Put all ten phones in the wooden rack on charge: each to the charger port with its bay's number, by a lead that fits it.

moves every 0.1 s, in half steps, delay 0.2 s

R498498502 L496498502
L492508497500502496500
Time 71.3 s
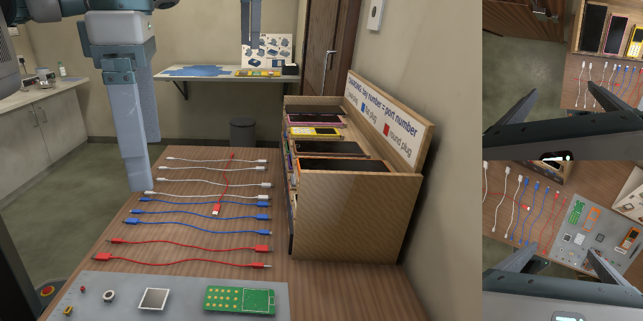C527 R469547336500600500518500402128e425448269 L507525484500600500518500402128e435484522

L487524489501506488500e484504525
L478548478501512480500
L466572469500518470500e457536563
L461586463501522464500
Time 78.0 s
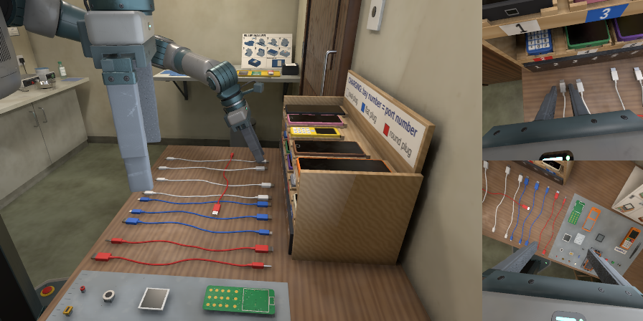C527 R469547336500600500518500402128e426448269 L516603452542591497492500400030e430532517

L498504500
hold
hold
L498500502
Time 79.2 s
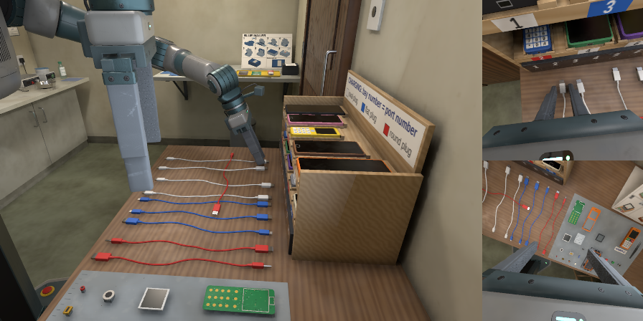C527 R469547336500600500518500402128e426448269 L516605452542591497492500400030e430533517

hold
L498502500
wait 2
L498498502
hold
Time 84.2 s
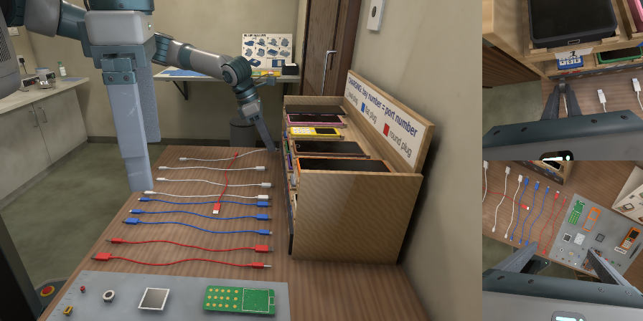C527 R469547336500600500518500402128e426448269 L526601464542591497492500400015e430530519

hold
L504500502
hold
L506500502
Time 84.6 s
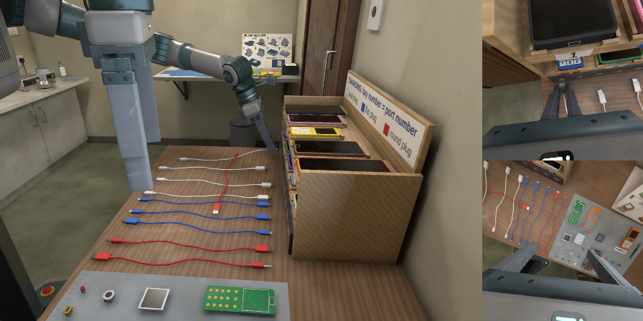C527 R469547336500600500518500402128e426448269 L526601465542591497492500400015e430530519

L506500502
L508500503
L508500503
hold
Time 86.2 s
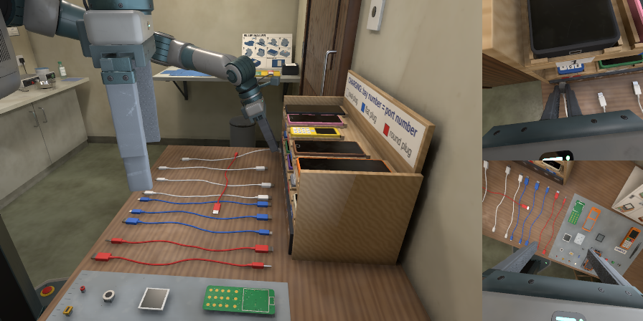C527 R469546336500600500518500402128e426448269 L528601464541591497492500400015e432530517

L512500503
L500500502500500498500
hold
hold
hold
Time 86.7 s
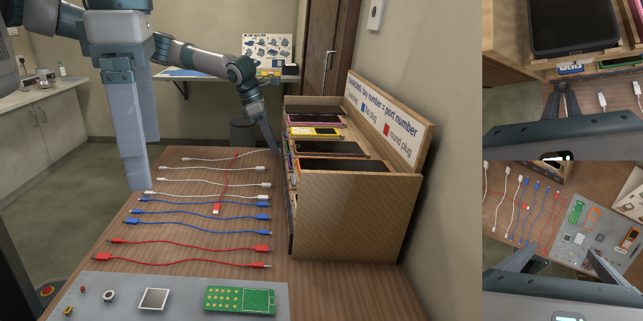C527 R469546336500600500518500402128e426448269 L528601464541591497492500400015e432529517

hold
hold
L500500502
L498500502500500498500
hold
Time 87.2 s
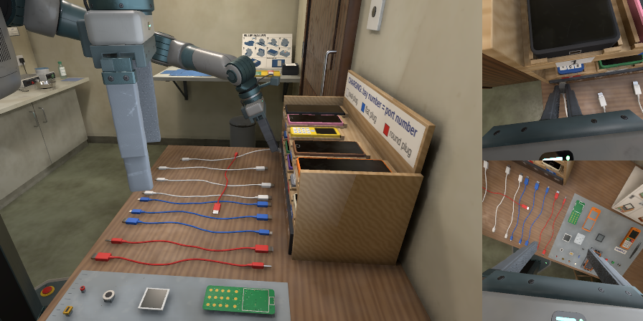C527 R469546336500600500518500402128e426448269 L528601464541591497492500400015e431530517

hold
hold
hold
hold
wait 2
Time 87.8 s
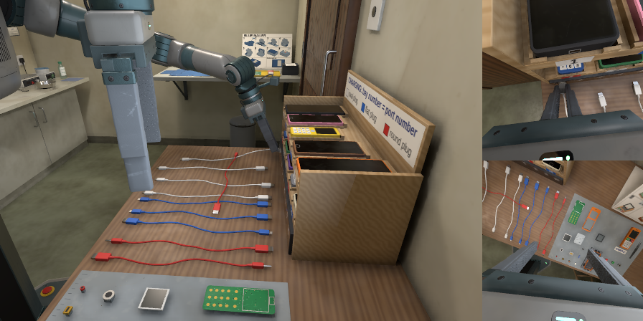C527 R469547336500600500518500402128e426448269 L528601464542591497492500400015e431530517

L496500502
L494500502
hold
hold
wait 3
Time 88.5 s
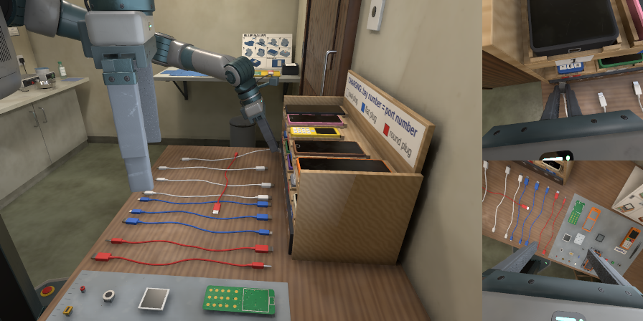C527 R469547336500600500518500402128e426448269 L528601464543590497492500400015e431530518

hold
hold
L498498502500500500500
hold
hold
hold
L498498502500500500515
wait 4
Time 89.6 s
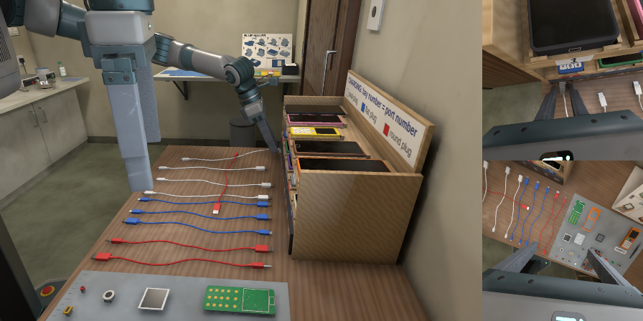C527 R469547336500600500518500402128e426448269 L528601464543590497492501400030e431530518

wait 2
L492482503
L488468503500500502500
L482462501500498502500
L475468492
L466480475500496500500
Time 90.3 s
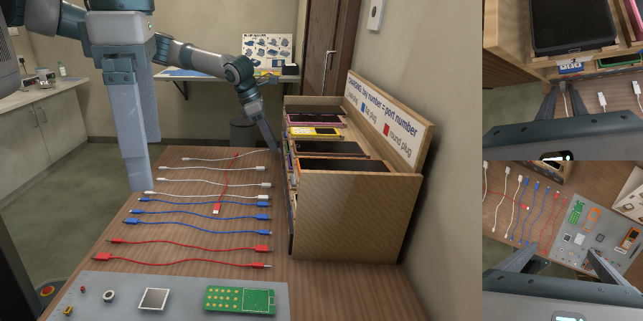C527 R469547336500600500518500402128e426448269 L527599465542590497492501400030e431529519

L461486459500496500500
L456494441500494500500
L455498426
L456500420500494500500
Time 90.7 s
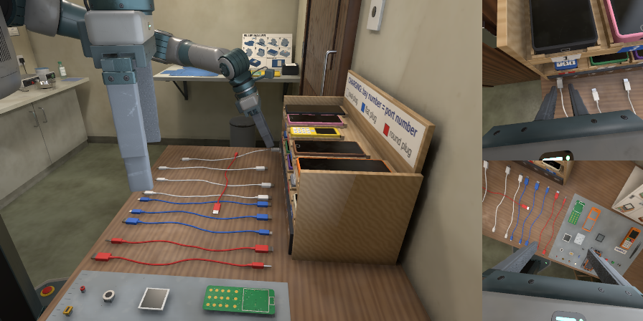C527 R469547336500600500518500402128e426448269 L523595462542591498494501400030e430528520

L458500423e517512465
L463510431500494500500
L473520438500494500500
L482528450498494500500
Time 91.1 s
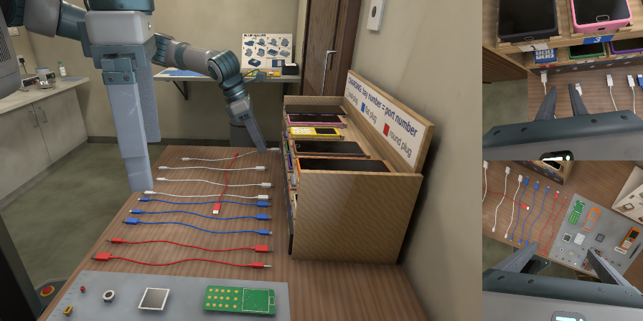C527 R469547336500600500518500402128e426448269 L517595450542591499496501400030e432531516

L489528465
L491520481
L495510492500498500500
L496502498
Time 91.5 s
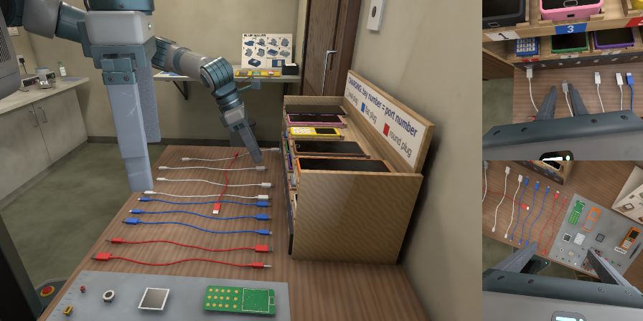C527 R469547336500600500518500402128e426448269 L513599442542591500499500400030e434534510

hold
hold
hold
L500502502
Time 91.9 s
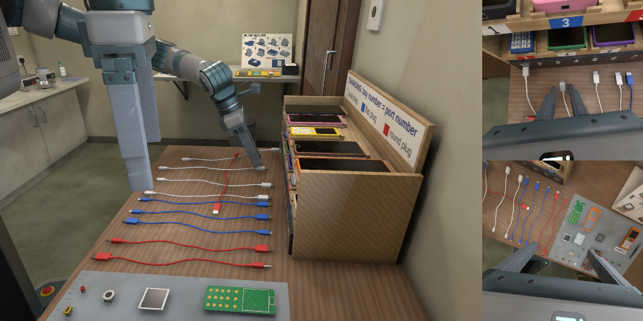C527 R469547336500600500518500402128e426448269 L513601440542591501500500400030e434535509

L502506502
L502510500
L502512500
L502512500
L502512502
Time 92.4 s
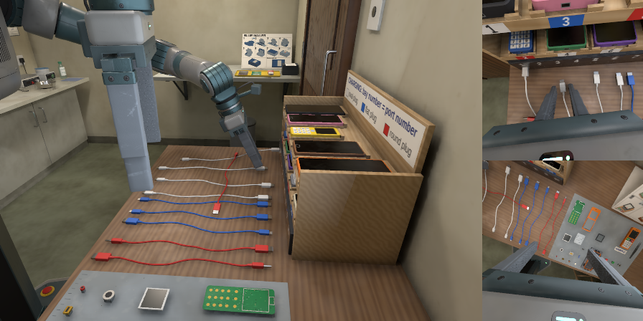C527 R469547336500600500518500402128e426448269 L513602440542591501500500400030e434535509

L502512502
L500510500
L500508500
L498506500
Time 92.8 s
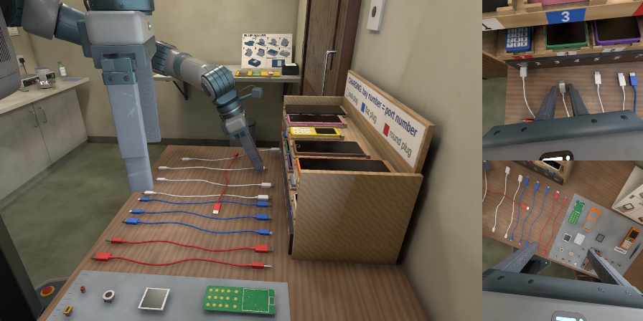C527 R469547336500600500518500402128e426448269 L514604440542591501500500400030e434536508

L498504500
L498504502
L498502502
hold
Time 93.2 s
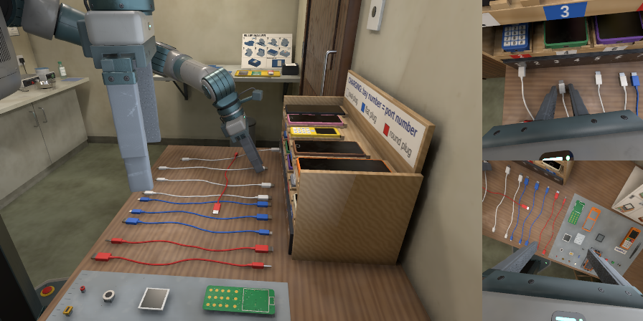C527 R469547336500600500518500402128e426448269 L514605440542591501500500400030e433537508

hold
L498500502500502500470
hold
hold
L498500502500500500500
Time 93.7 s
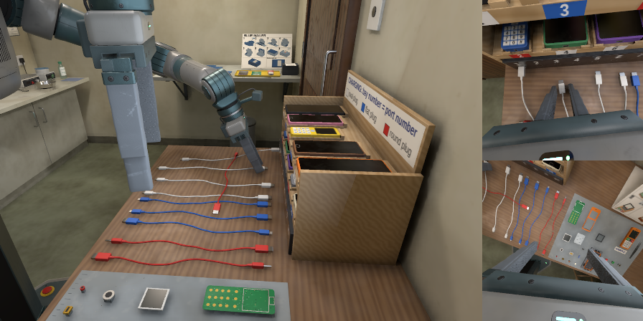C527 R469547336500600500518500402128e426448269 L514605440542591500500500400023e433537507

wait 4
L500492498
L502484494
L509476487
L512472477500502500500e520480477
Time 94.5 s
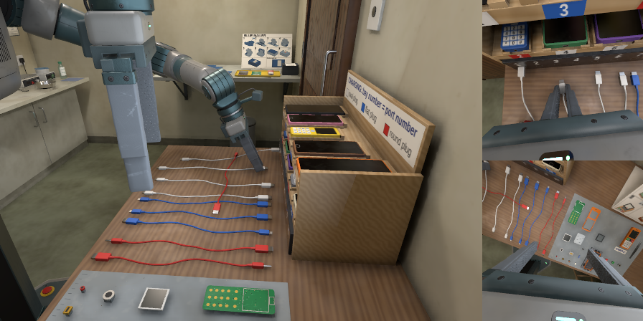C527 R469547336500600500518500402128e426448269 L514605440542591500500500400015e433537508

L517478467500506502500
L519484461500508502500
L525492460500510502500
L527496462500510502500
